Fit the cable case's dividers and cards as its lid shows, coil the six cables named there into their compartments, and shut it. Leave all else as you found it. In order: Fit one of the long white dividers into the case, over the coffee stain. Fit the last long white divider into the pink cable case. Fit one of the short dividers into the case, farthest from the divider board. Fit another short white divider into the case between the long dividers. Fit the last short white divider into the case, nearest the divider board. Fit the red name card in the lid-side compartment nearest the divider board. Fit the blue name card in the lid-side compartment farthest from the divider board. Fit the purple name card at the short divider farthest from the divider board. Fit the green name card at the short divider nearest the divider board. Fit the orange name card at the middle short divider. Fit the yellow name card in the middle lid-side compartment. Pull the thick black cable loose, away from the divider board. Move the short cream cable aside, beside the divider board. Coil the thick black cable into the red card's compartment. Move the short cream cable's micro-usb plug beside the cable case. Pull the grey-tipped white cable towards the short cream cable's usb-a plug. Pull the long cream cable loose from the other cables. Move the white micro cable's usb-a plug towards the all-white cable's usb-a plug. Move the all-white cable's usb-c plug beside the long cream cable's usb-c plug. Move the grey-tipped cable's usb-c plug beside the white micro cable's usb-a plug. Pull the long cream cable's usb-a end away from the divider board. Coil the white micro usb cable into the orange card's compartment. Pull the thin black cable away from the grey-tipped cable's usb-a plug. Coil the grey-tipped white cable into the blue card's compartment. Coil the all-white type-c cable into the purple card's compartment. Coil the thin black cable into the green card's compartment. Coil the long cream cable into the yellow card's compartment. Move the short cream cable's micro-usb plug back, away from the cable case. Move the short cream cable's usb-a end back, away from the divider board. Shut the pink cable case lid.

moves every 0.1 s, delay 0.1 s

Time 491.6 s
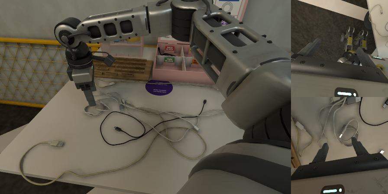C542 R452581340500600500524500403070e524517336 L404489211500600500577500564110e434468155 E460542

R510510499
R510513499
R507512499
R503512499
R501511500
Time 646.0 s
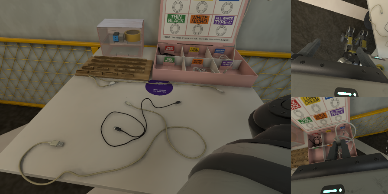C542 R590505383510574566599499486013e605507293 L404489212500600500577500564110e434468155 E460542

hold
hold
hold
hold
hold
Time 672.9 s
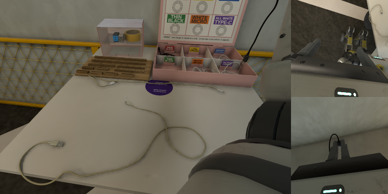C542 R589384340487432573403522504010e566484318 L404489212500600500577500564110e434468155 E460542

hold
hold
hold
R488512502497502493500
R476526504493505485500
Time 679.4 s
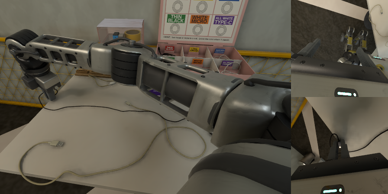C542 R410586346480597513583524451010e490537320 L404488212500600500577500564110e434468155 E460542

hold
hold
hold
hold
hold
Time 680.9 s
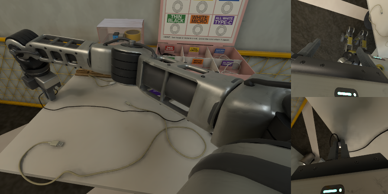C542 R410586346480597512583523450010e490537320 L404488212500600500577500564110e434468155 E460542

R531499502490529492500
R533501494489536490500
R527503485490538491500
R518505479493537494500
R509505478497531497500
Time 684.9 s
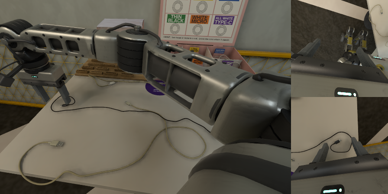C542 R423581335500600500400500503070e494531323 L404488212500600500577500564110e434468155 E460542

R498500499500443500500
R498500499500443500500
R499500500500443500500
R499500500500442500500
R499499500500455500500
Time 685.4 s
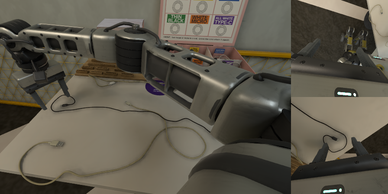C542 R422581335500600500447500415070e493530323 L404488212500600500577500564110e434468155 E460542

R499499499500477500500
R500500500
hold
hold
R506508499500501500485
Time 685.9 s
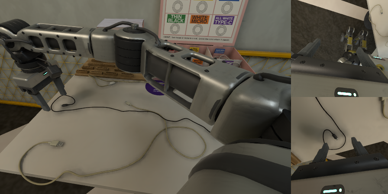C542 R422581335500600500476500403070e493530322 L404488212500600500577500564110e434468155 E460542

R511516497
R509519498
R504516500
R501510500
R500504500500500500460
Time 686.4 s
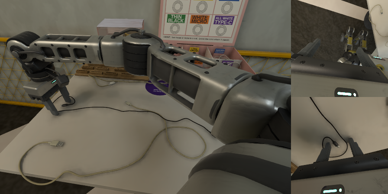C542 R425588334500600500475500403055e497533325 L404488212500600500577500564110e434468155 E460542

R499501500500500500460
R499501500500500500475
hold
R500501500
hold
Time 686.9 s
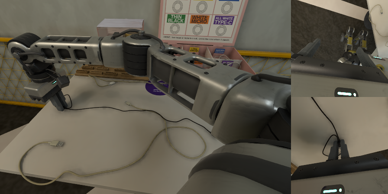C542 R425589334500600500475500403009e497534325 L404488212500600500577500564110e434468155 E460542

hold
hold
R498500499500502501500
R489499503500514505500
R478496508501529509500
R469493512501542512500
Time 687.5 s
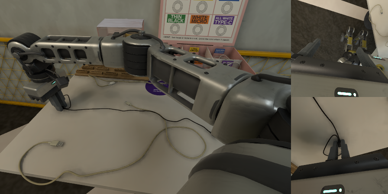C542 R423588335497600501467500405010e496534325 L404488212500600500577500564110e434468155 E460542

R465492515502549513500
R472494516500553512500
R484496517497555511500
R498499518494555509500e502504501
R508501517491555507500e506506505
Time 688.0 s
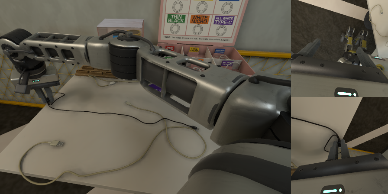C542 R410585342482598511407486465010e490533320 L404488212500600500577500564110e434468155 E460542

R515503518490555505500
R519503518489555504500
R523502515489555502500
R525501513489555500500
R528500510489555497500
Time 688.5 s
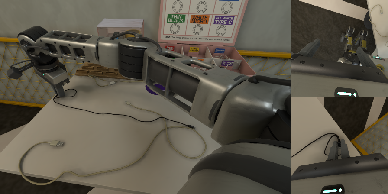C542 R417586351485598511424481562010e495535323 L404488212500600500577500564110e434468155 E460542

R531501507489555496500
R532500504491555496500
R533500500492555496500
R532500496495555498500
R530500492497556499500
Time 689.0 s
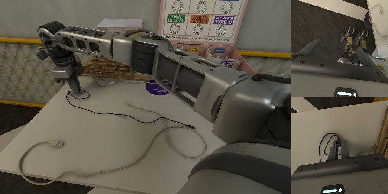C542 R433586354498600502512498599010e502536328 L404488212500600500577500564110e434468155 E460542

R528500488498557499500
R526500485498557499500e528513509
R523501483499556500500e526513507
R520501481500556500500
R516501479500556500500
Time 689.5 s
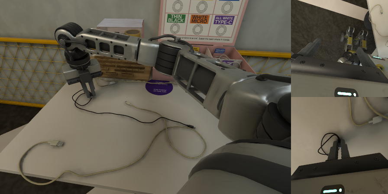C542 R448586348500600500591500541010e518541335 L404488212500600500577500564110e434468155 E460542

R512501479499557500500
R507502481499557500500
R504504484499557500500
R501504486500556500500
R499503489499553500500
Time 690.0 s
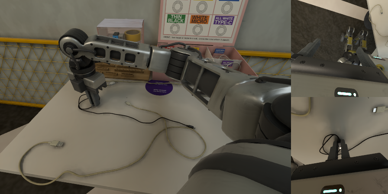C542 R453588338500600500582501443010e524546335 L404489212500600500577500564110e434468155 E460542

R498502492499543500500
R499502496500531500500
R499501498500517500500
hold
hold
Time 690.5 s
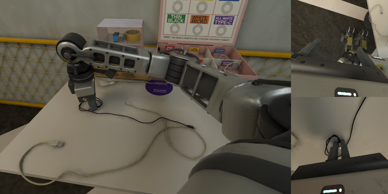C542 R453589334500600501528501404010e523549334 L404489212500600500577500564110e434468155 E460542

R500501500500500500500
hold
hold
R500501500500500500510
R500501500500500500509
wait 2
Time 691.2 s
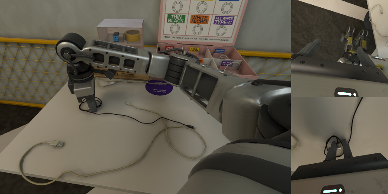C542 R453589334500600500527500404019e523549334 L404489212500600500577500564110e434468155 E460542

R500499500
R500492500
R500486500500493500500
R499483500500472500500e500484504
R499486500500452500540e501480505
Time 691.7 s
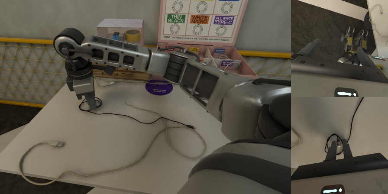C542 R453585334500600500536500407019e523548335 L404488212500600500577500564110e434468155 E460542

R499492500500444500540e503484504
R499498500500442500540e502491502
R499500500500442500515
R499500499500442500500
R499499499501442500500
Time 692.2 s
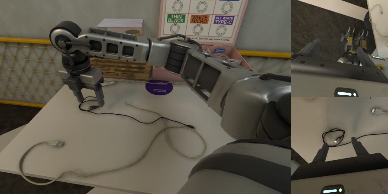C542 R452582334500600500598500482070e523541336 L404488212500600500577500564110e434468156 E460542

R498499499501442500500
R498500499500442500500
R498500499500442500500
R499500499500442500500
R499499498500442500500
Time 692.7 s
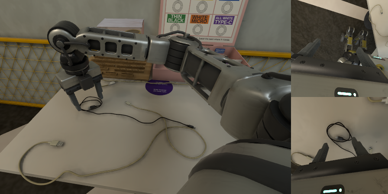C542 R452582333500600500564500577070e523539336 L404488212500600500577500564110e434468155 E460542

R499500499500442500500
R498500499500441500500
R498500499500442500500
R498499499500442500500
R499500499501442500500
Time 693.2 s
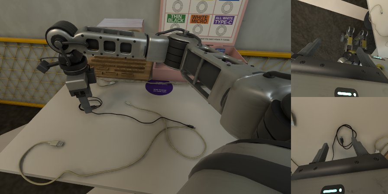C542 R451581333500600500464500593070e522537336 L404488212500600500577500564110e434468155 E460542

R499500499501442500500
R499500499500442500500
R498500499500442500500
R498500499500442500500
R499499499500442500500
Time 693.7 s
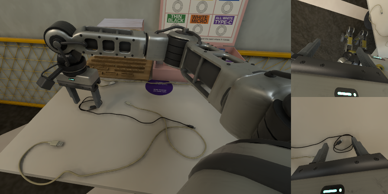C542 R450581332499600500401499514070e522536336 L404488212500600500577500564110e434468155 E460542

R499499499500442500500
R499500499501442500500
R498500499501441499500
R498500499500441499500
R498500499500442500500
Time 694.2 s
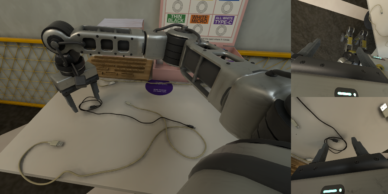C542 R449581332500600500440500420070e521534336 L404488212500600500577500564110e434468155 E460542

R499500499500449500500
R500500500500470500500
R500500500500490500500
hold
hold
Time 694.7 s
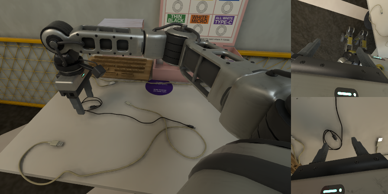C542 R449581331500600500494500400070e521534336 L404488212500600500577500564110e434468155 E460542

R504507501500500500478
R508515502
R507518502
R503516501
R500509500
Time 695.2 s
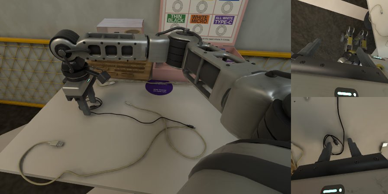C542 R451587332500600500494500400048e523536337 L404488212500600500577500564110e434468155 E460542

R500503500500500500460
R500500500500500500460
R500500500500500500482
hold
hold
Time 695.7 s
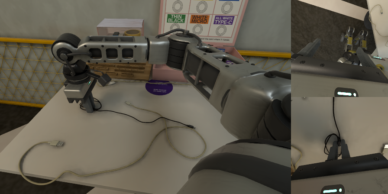C542 R451588332500600500494500400011e523537337 L404488212500600500577500564110e434468156 E460542

hold
R497501501500502500500
R484499503500512502500
R467498506500523506500
R448496511500536509500
R436494514500545511500
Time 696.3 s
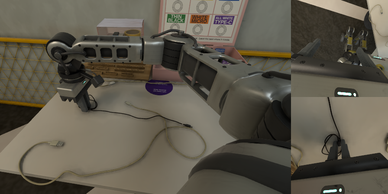C542 R444588333496600500478499403011e519537335 L404488212500600500577500564110e434468155 E460542

R430493516500549512500
R431493516500551513500
R447495517498553512500
R468497518496555510500
R492500519492557508500
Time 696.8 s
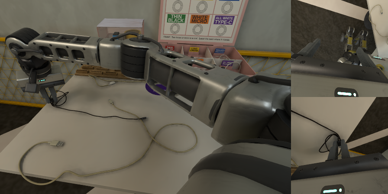C542 R412585341481598510411487456011e494535323 L404488212500600500577500564110e434468156 E460542

R509503518490558506500
R520504518488558503500
R525503516487557501500
R529502514488558499500
R532501511488558497500
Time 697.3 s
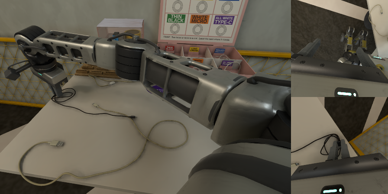C542 R416586351485598511420481557011e493535322 L404488212500600500577500564110e434468155 E460542

R534500506489558495500
R536500502490557494500
R536500497493557496500e526512515
R535500494496557498500e534514517
R534500489498557499500e537514516
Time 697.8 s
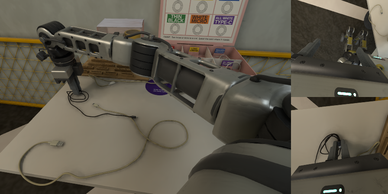C542 R434586353499600502511499599011e503538328 L404488212500600500577500564110e434468156 E460542

R531500485499557500500
R528501481499557500500
R524500478499558500500
R519500475499559500500
R515501475500560500500
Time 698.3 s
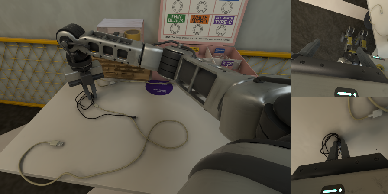C542 R450586345500600500591500541011e520545335 L404488212500600500577500564110e434468155 E460542

R510502477499560499500
R506503479499560500500
R502503482499559500500e503499501
R500504486500558500500e501494502
R498503491500549500500e499496501
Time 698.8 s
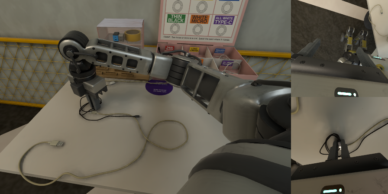C542 R455587333500600500579500439011e525550335 L404488212500600500577500564110e434468155 E460542

R498503493499537500500
R498501497499522500500
R499501499
hold
hold
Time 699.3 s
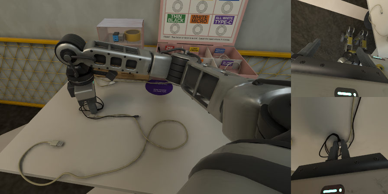C542 R454588330500600500533500406010e525549335 L404488212500600500577500564110e434468156 E460542

R500501500500500500510
R500501500500500500509
hold
hold
hold
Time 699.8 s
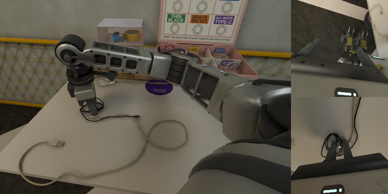C542 R454588330500600500533500406019e525549335 L404488212500600500577500564110e434468156 E460542

R500495500
R500488500500499500500
R500484500500484500500
R500484500500463500540e501479505
R501489500500450500540e505471507
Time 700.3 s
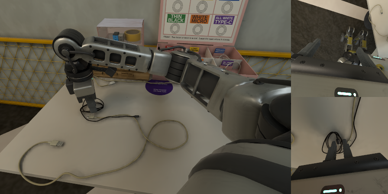C542 R454584330500600500541500409019e524547335 L404488212500600500577500564110e434468156 E460542

R501495500500447500540e505478505
R502499499500447500521
R502500499500447500500
R502500499500446500500
R502499498500446500500
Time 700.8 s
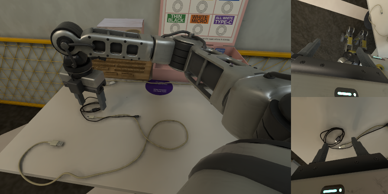C542 R455581330500600500598500480070e526539337 L404488212500600500577500564110e434468156 E460542

R502499498500446500500
R503500499500446500500
R503500499500446500500
R502500499500447500500
R502499499500447500500
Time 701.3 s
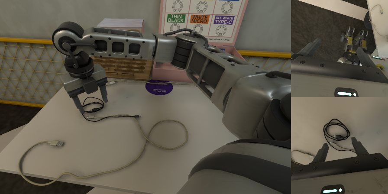C542 R456581329500600500571500571070e527537337 L404488212500600500577500564110e434468156 E460542

R502499499500446500500
R502499499500446500500
R502500499500447500500
R502500499500462500500
R501500500500483500500
